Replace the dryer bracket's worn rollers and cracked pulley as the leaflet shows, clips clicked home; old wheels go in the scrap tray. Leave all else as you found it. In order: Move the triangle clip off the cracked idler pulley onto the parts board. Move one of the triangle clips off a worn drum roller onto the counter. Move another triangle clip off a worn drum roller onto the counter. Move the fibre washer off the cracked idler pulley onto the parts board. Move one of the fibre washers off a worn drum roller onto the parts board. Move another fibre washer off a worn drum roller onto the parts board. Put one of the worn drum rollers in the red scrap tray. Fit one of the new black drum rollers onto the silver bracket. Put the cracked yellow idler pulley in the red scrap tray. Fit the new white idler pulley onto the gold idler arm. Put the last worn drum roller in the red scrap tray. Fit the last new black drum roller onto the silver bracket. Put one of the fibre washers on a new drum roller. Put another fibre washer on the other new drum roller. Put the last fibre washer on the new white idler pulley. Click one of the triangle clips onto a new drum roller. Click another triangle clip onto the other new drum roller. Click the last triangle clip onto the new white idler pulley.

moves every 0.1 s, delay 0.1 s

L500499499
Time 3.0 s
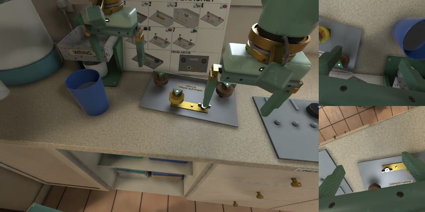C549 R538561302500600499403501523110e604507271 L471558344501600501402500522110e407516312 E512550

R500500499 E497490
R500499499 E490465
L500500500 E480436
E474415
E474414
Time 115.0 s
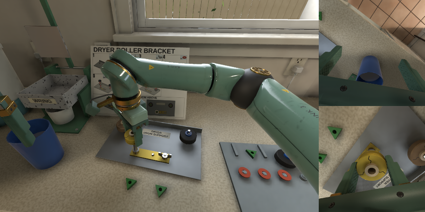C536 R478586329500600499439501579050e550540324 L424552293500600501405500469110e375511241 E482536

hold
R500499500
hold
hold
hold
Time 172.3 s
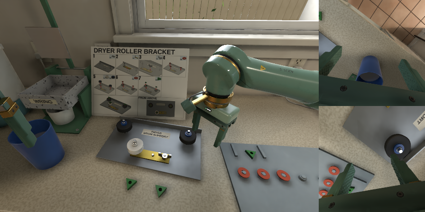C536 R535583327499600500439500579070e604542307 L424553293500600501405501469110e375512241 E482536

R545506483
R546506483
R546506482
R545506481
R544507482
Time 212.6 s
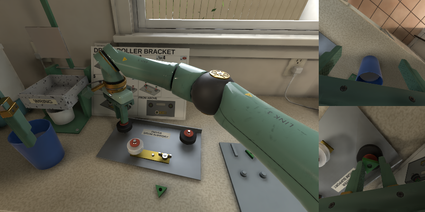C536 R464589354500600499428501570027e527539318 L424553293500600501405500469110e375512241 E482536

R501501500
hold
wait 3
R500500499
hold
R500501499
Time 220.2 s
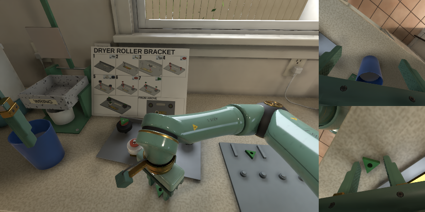C536 R497605299500600499429501570044e567560321 L424553293500600501405500469110e375512241 E482536

R500500500500500500460
R500500500500500500460
R500499499500500500460
hold
hold
R500500500
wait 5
R501496499
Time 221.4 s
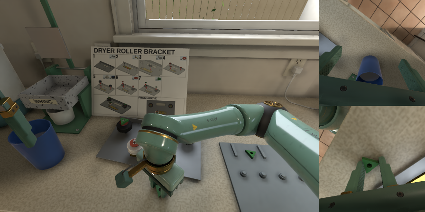C536 R497605299500600498428501570027e567560321 L424553293500600501405500469110e375512241 E482536

R501491499
R500483500
R500476501
R503469504
R507466508
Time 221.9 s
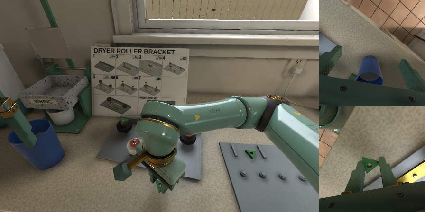C536 R498597300499600499429501570027e566556322 L424553293500600501405500469110e375512241 E482536

R512472518e514482500
R516481527
R519487533
R520489534
R521490533
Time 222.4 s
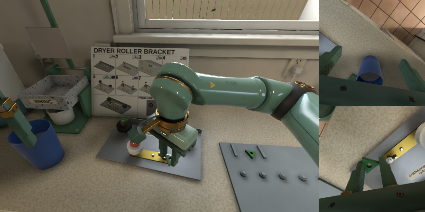C536 R505586312499600498428501570027e575547321 L424553293500600501405500469110e375512241 E482536

R523490532
R523492532
R522495533
R521498534
R519500533
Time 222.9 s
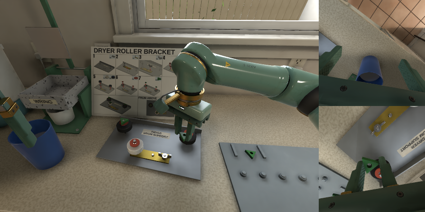C536 R517582329499600498428501570027e587542318 L424553293500600501405500469110e375512241 E482536

R515505528
R509509519
R504511509
R500509503
R499505500501500500500
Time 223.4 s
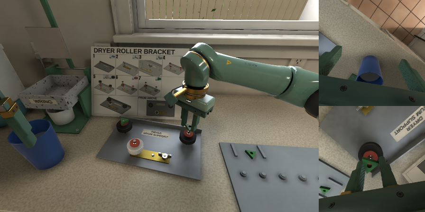C536 R522586340500600498428501570027e590541316 L424553293500600501405500469110e375512241 E482536

hold
R500500499
R501501499
R501501500
hold
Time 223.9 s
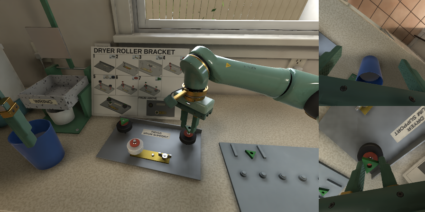C536 R522587340500600499428500570027e590542316 L424553293500600501405500469110e375512241 E482536

R500501500
hold
R500501499
hold
R500500499
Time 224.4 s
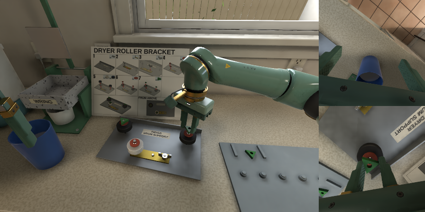C536 R522588340500600499428500570027e590543316 L424553293500600501405500469110e375512241 E482536

R500500499
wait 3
R499500500
hold
R500501500
R500502500
R500503499e499505500
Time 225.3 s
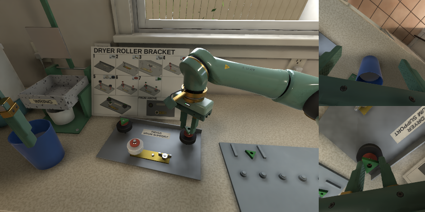C536 R522588340500600499428500570027e590543316 L424553293500600501405500469110e375512241 E482536

R500502499
hold
R500502499
R500502500
hold
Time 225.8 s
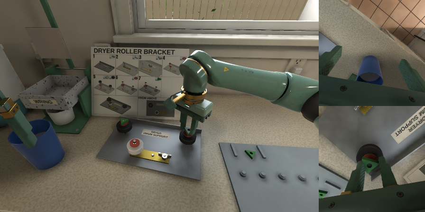C536 R522590340500600499428501570027e590545316 L424553293500600501405500469110e375512241 E482536

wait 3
R500500499
R500501499
hold
R500501499
R500502499
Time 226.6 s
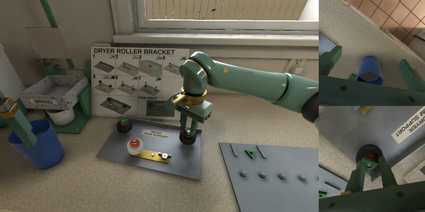C536 R522590340500600499428500570027e590545316 L424553293500600501405500469110e375512241 E482536

R500502499
R500502499
R500504499
R500505500
hold
R500505500
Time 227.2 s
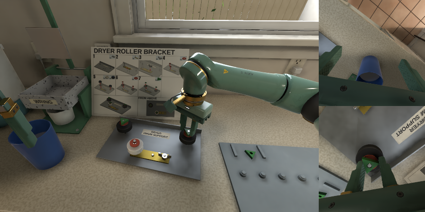C536 R522591340500600499428500570027e590545316 L424553293500600501405500469110e375512241 E482536

hold
R500506500
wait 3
R500505500
R500504500
R499503500
R499502500
R499501500
R499500500
R499499500
R499498500
R499497500
hold
R499496500
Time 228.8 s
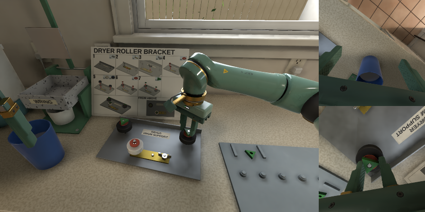C536 R522591340500600499428501570027e590545316 L424553293500600501405500469110e375512241 E482536

hold
hold
hold
R499496500500500500516
hold
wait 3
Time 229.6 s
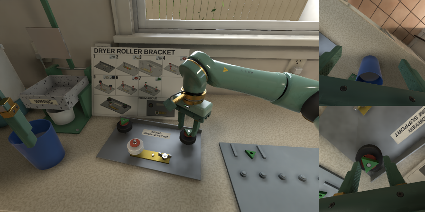C536 R522590340500600499428501570043e590545316 L424553293500600501405500469110e375512241 E482536

hold
R500496498
R501491498
R505485498
R512484497
R524490494
